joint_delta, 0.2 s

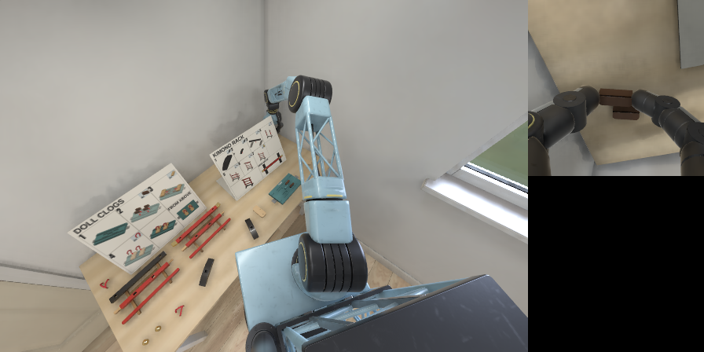R joints 16 67 15 60 -21 55 -101, 926 -139 57, 1 -5 -100, -24 97 -5, 29, tips 0 -28 176, 30 103 172, 0 25 178, -30 107 171. Torso joints 504. Base. Camera 10 183 906, 56 -16 -81, -27 -96 0

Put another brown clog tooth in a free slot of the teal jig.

R498481504489508538503485t500506498i500495503m500492498r500496502 B500500500
